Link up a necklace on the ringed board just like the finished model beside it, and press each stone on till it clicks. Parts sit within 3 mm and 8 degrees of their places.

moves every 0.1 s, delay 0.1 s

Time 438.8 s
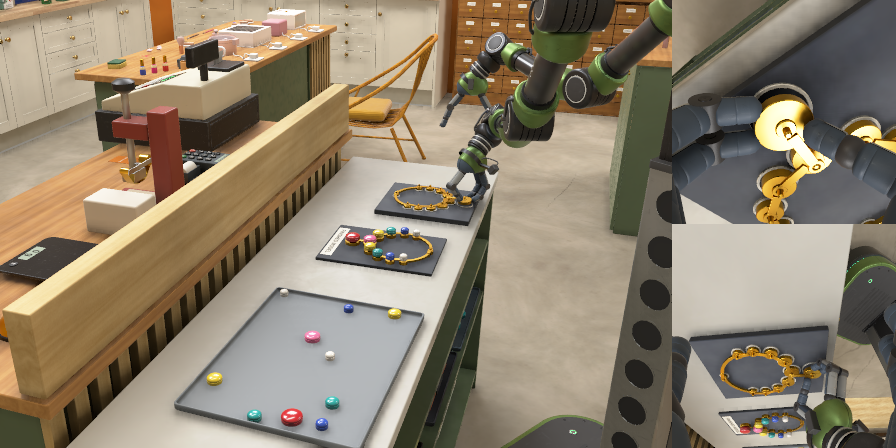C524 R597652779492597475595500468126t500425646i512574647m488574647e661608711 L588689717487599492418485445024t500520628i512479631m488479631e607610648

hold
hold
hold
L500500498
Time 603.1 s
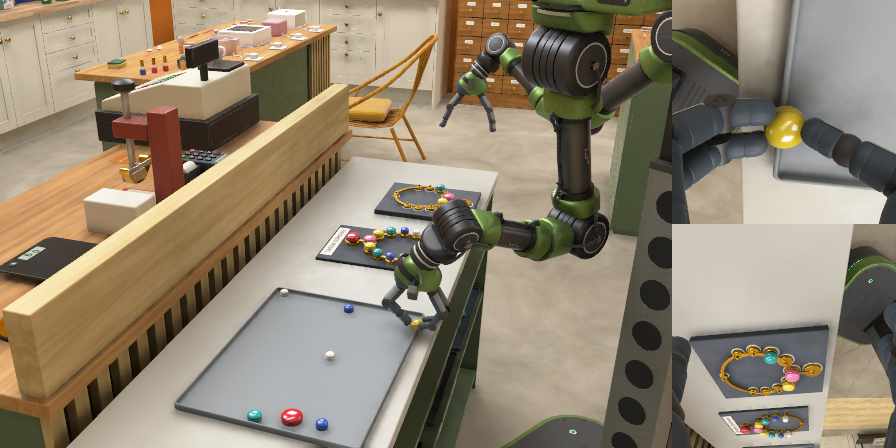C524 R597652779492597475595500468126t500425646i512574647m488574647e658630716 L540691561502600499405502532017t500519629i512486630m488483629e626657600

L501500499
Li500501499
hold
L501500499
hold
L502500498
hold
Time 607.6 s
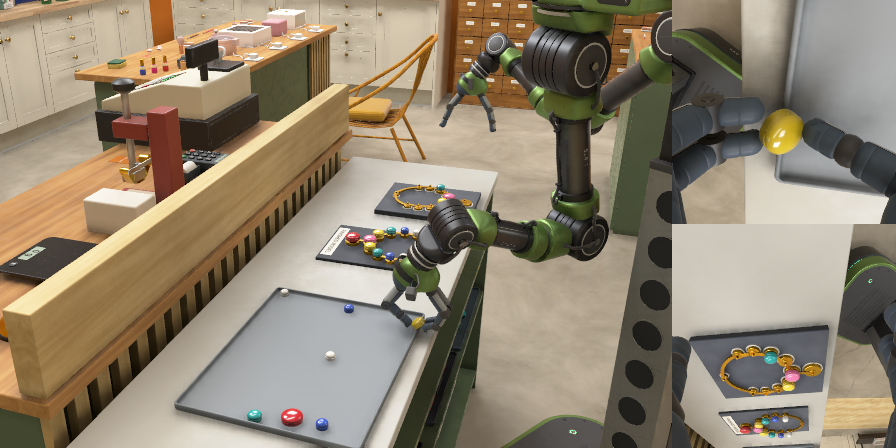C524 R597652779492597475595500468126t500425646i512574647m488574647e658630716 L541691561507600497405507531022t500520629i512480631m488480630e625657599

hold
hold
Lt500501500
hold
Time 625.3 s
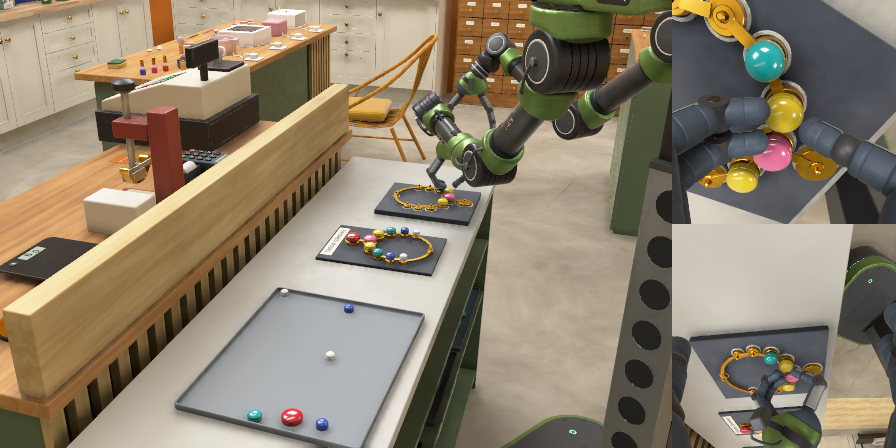C524 R597652779492597475595500468126t500425646i512574647m488574647e658630716 L578684730497600500600503507014t500516629i512485630m488485631e588637647

Lt500495500i500505500m500505500
Lt500495500i500505500m500505500
Lt500495500i500505500m500505500
Lt500495500i500505500m500505500
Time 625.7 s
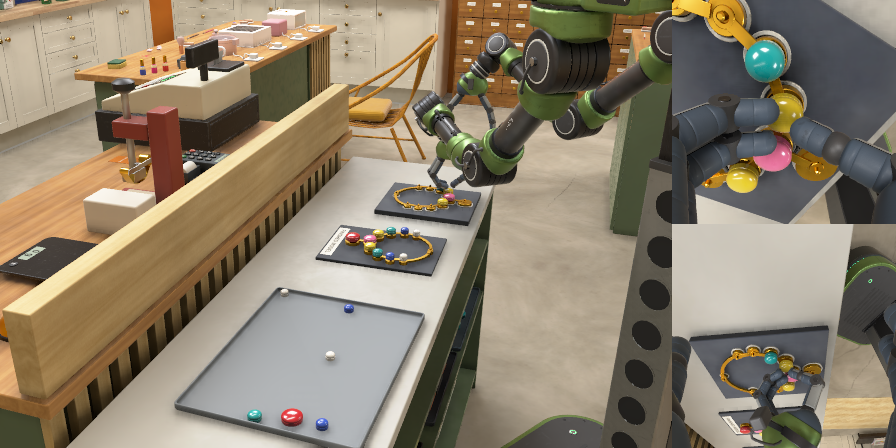C524 R597652779492597475595500468126t500425646i512574647m488574647e658630716 L578684730497600500600503507004t500511629i512490630m488490631e588637647

Lt500495500i500505500m500505500
Lt500498500i500502500m500502500
Lt500498499i500502499m500502499
Lt500496497i500503498m500504498
Lt500493496i500505497m500505497
hold
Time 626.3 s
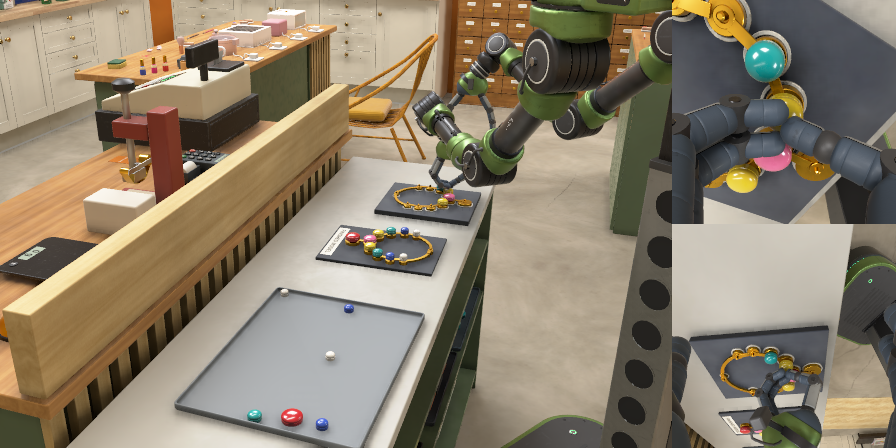C524 R597652779492597475595500468126t500425646i512574647m488574647e658630716 L578684730497600500600503507000t500505628i512495629m488496630e588637647

Lm500504498
hold
Li500504499
hold
L500500499
L500501499m500504498
L500502499
hold
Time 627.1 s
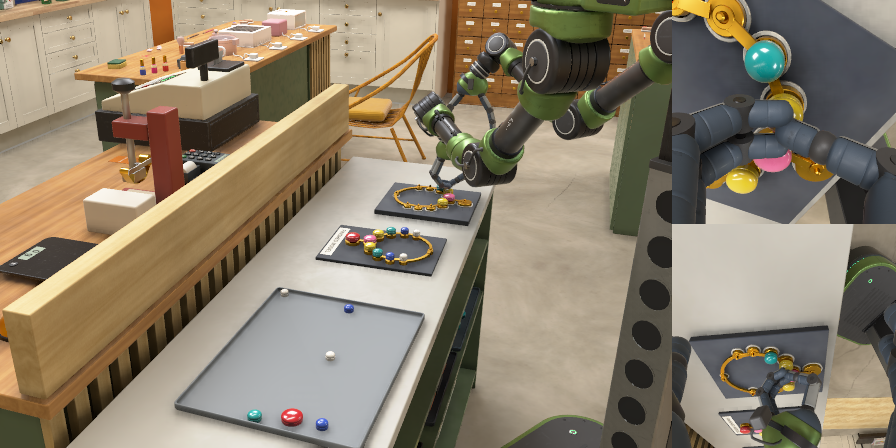C524 R597652779492597475595500468126t500425646i512574647m488574647e658630716 L578684731497600500600503507000t500504628i512497630m488497629e588637647

L500502499
hold
L501502498m500503499
L501502498
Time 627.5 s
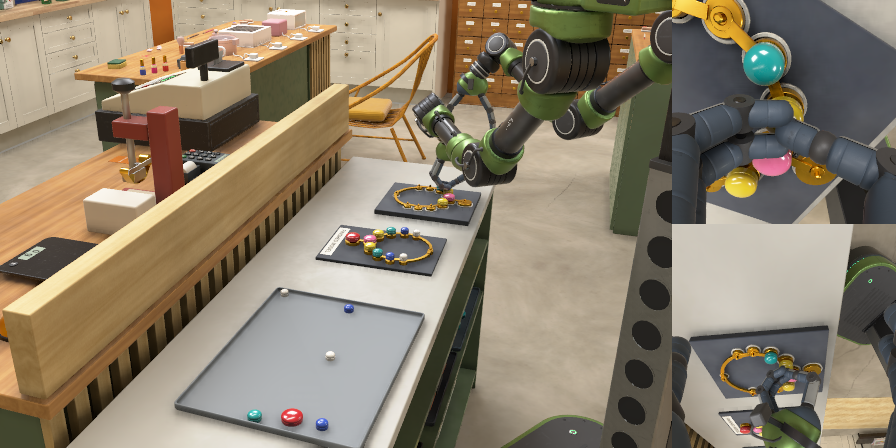C524 R597652779492597475595500468126t500425646i512574647m488574647e658630716 L578685731497600500600503507000t500504627i512497630m488497629e588637647

L501503498
L500503499
L500503499m500504498
L500504498
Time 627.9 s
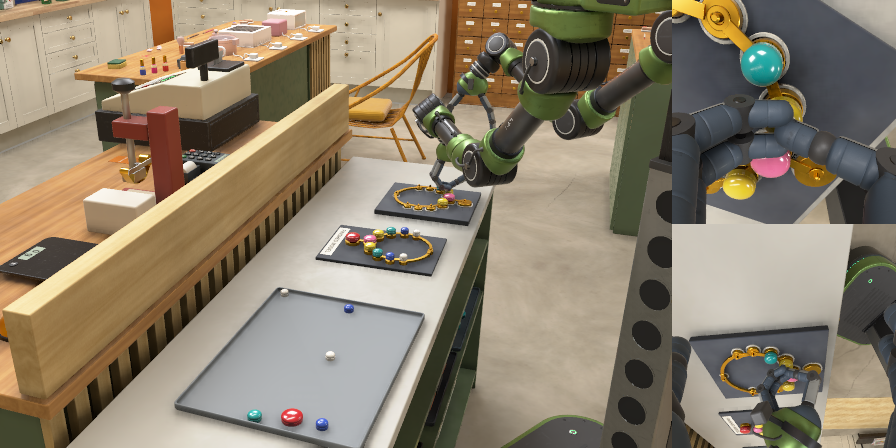C524 R597652779492597475595500468126t500425646i512574647m488574647e658630716 L579685731497600500600503507000t500503627i512497630m488496630e588637647

hold
L499504498
Lt500497499
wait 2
L499501498
L499498498
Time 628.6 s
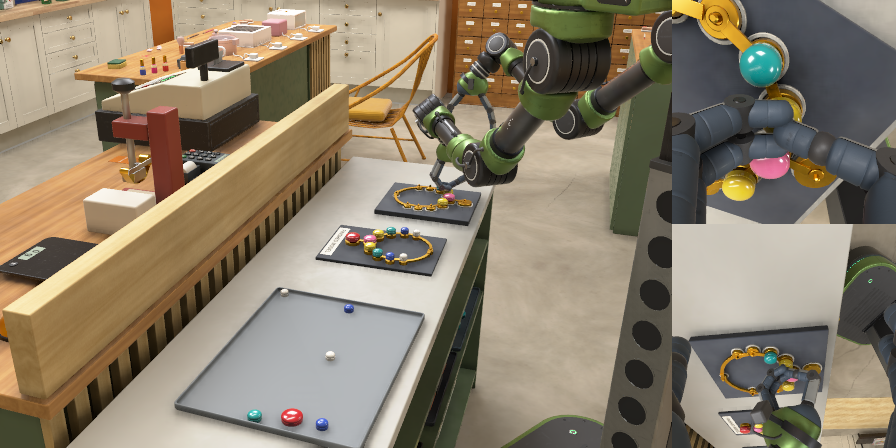C524 R597652779492597475595500468126t500425646i512574647m488574647e658630716 L579685731497600500600503507000t500503626i512497630m488497630e588637647

L499494499
L499490499
L500486499t500501499i500499499m500499499
L501485498t500510502i500491501m500491501
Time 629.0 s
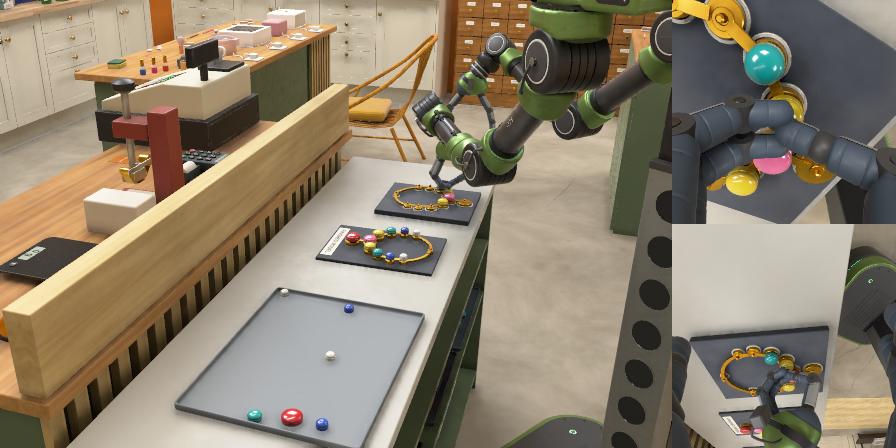C524 R597652779492597475595500468126t500425646i512574647m488574647e658630716 L578682731497600500600503507000t500504627i512496629m488496630e588636647

L501487499t500516502i500486501m500486501
L500491499i500486501m500486501
Lt500509501
hold
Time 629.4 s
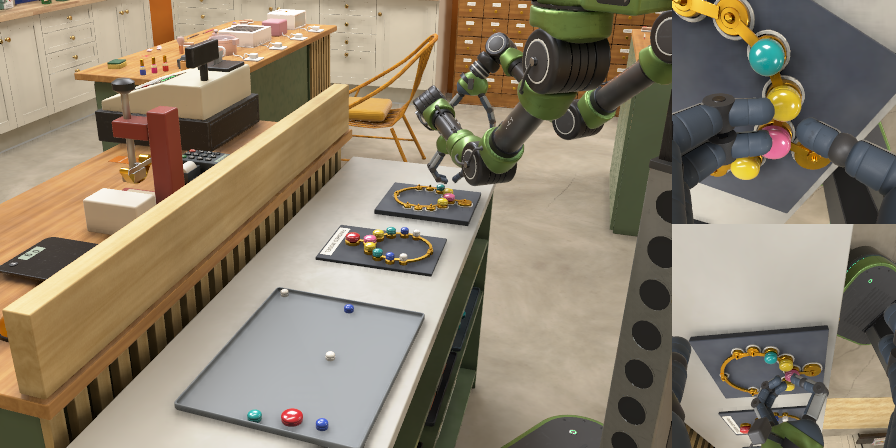C524 R597652779492597475595500468126t500425646i512574647m488574647e658630716 L578680731497600500600503507020t500519629i512482630m488482630e587636647

L500499498
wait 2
L500499497
L499499493500499500500
L496498485501496500500
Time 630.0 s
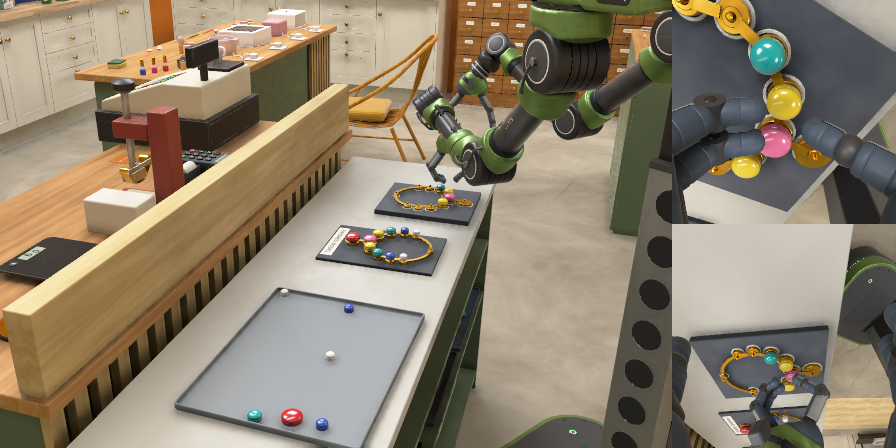C524 R597652779492597475595500468126t500425646i512574647m488574647e658630716 L578679730497600500600503507021t500520630i512481630m488481631e588636647

L492498475501493500500
L487497462502490500500
L484497451502487500500
L480497443502483500500
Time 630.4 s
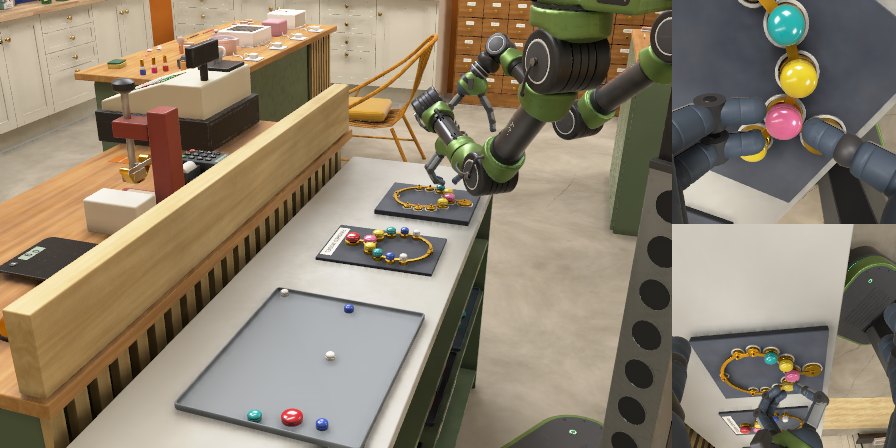C524 R597652779492597475595500468126t500425646i512574647m488574647e658630716 L575679721497600501599503516021t500520630i512481630m488481631e588644636

L478498440502481500500
L478498441502479500500
L478498443501478500500
L480497448501477500500
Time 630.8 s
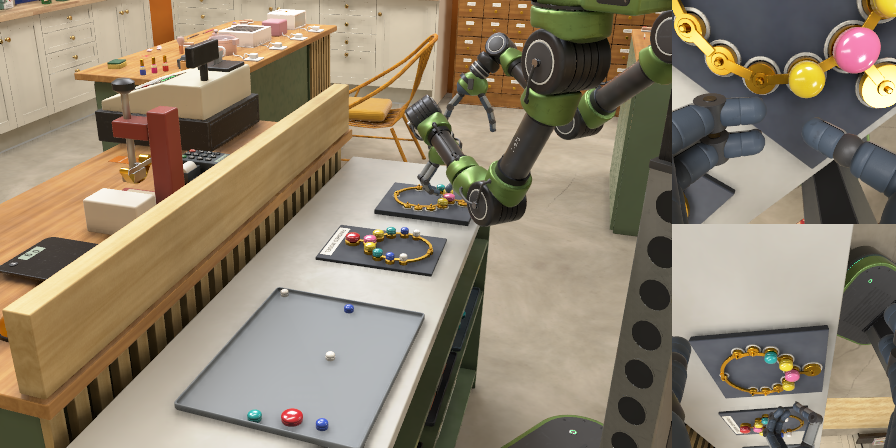C524 R597652779492597475595500468126t500425646i512574647m488574647e658630716 L568678701496600504592502538021t500520630i512481630m488481631e590653618

L481497451500477500500
L482498454500477500500
L483500456500477500500
L483501458501477500500
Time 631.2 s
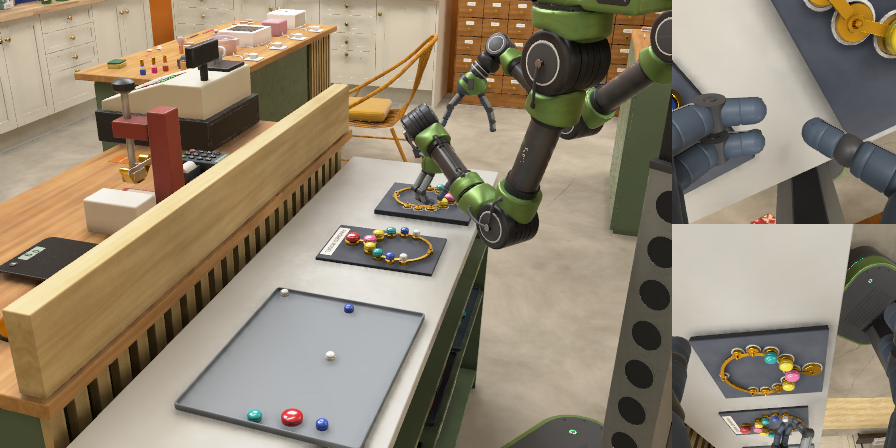C524 R597652779492597475595500468126t500425646i512574647m488574647e658630716 L561677685496600504578501562021t500520630i512481630m488481631e594658604

L483500459501477500500
L483499459500478500500
L483499458500478500500
L483500458500477500500
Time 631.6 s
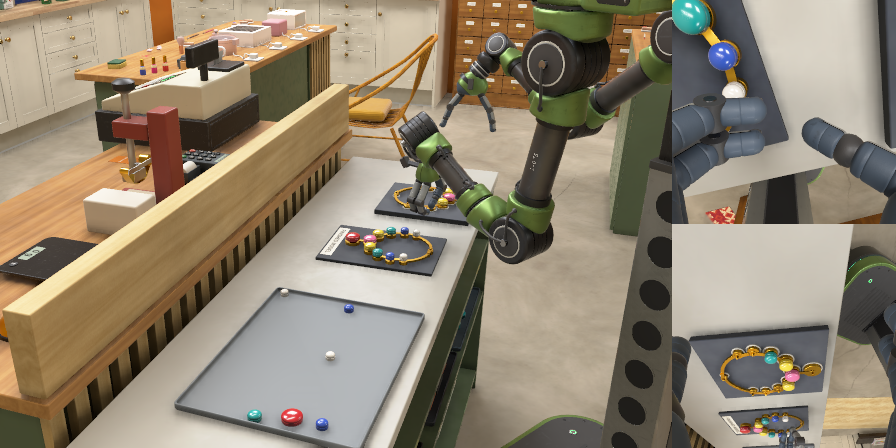C524 R597652779492597475595500468126t500425646i512574647m488574647e658630716 L555677670495600503559500581021t500520630i512481630m488481631e599660594

L482500458500477500500
L482500458500477499500
L483499459500477499500
L484499459499477499500
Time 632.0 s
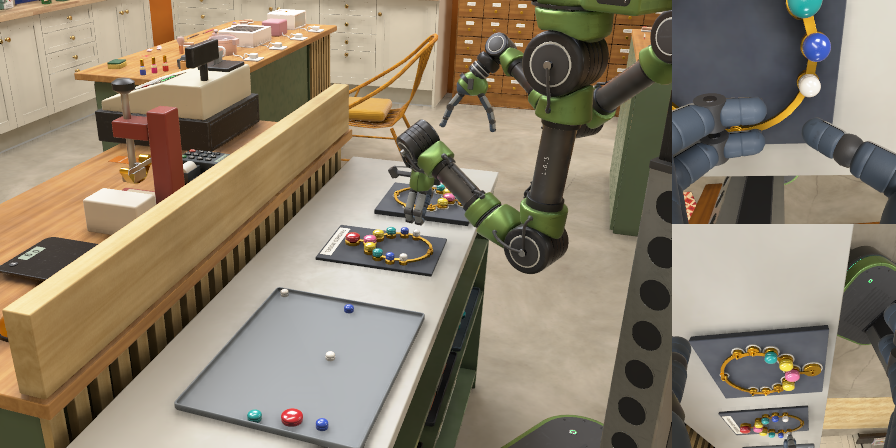C524 R597652779492597475595500468126t500425646i512574647m488574647e658630716 L549677656496600503534499594021t500520630i512481630m488481631e605660587

L484498459499477500500
L483499459499477500500
L483499460499477500500
L481500460499477500500
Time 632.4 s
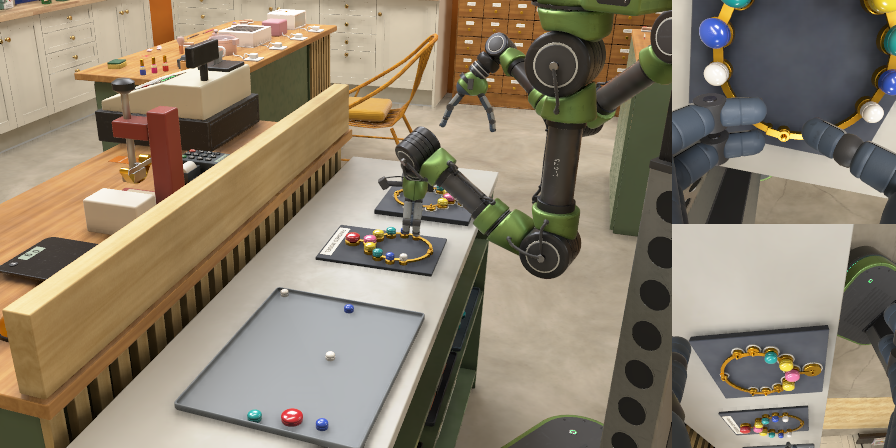C524 R597652779492597475595500468126t500425646i512574647m488574647e658630716 L543677642496600501507499600021t500520630i512481630m488481631e611660584

L481501460499477500500
L480501458500477500500
L481500454500477500500
L480499448499478499500
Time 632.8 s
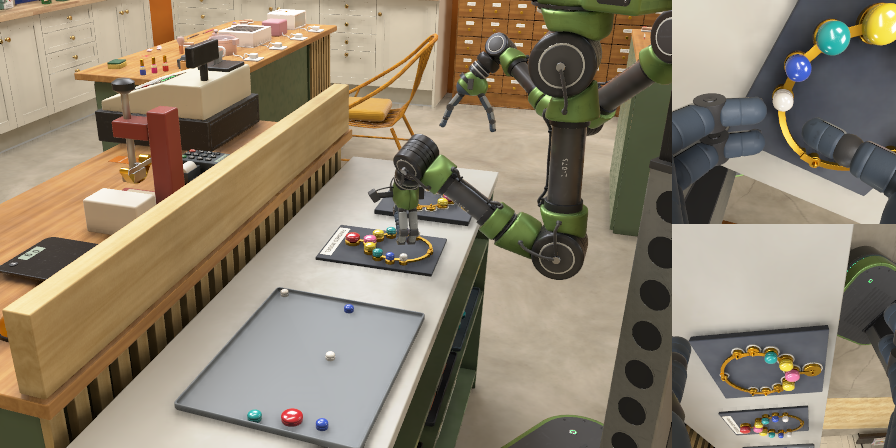C524 R597652779492597475595500468126t500425646i512574647m488574647e658630716 L536678628497600500479499598021t500520630i512481630m488481631e615660584

L480500443499480499500
L481501440499483500500
L482501439499485500500
L483501438498488500500
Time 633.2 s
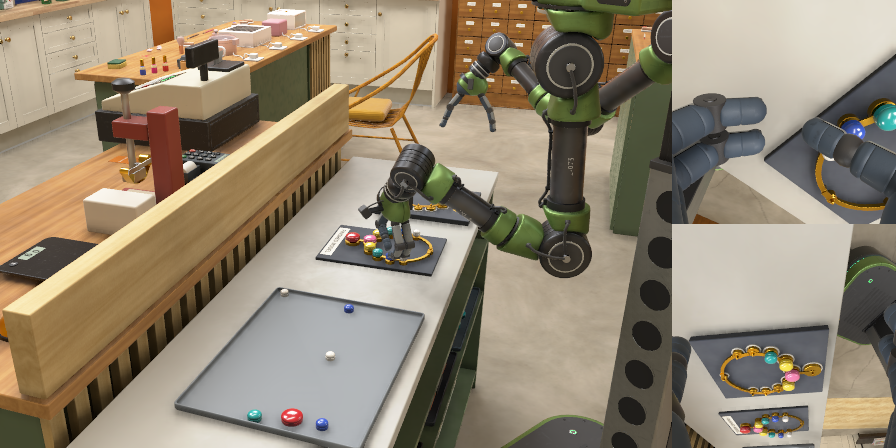C524 R597652779492597475595500468126t500425646i512574647m488574647e658630716 L529678609498600500457499590021t500520630i512481630m488481631e615660587

L484500437498491500500
L484500436498493499500
L483500437499494499500
L483500437499494499500
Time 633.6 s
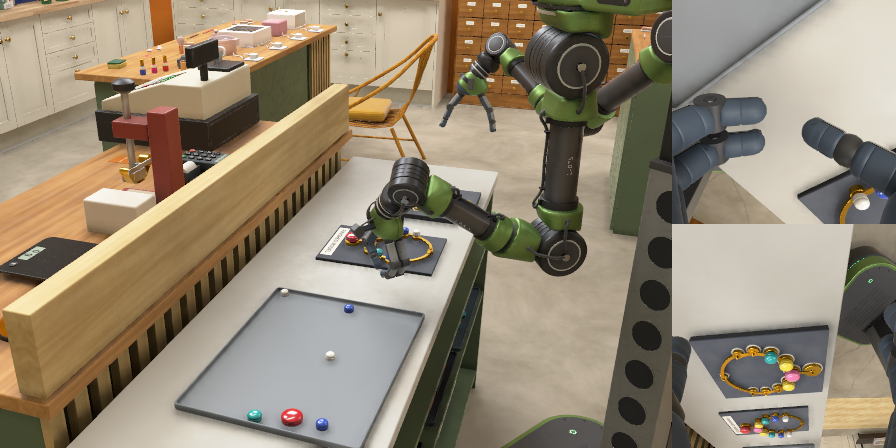C524 R597652779492597475595500468126t500425646i512574647m488574647e658630716 L524678587499600499447501585021t500520630i512481630m488481631e608660588

L484500438499495500500
L484500436499495500500
L484499436499494500500
L484499436499494499500
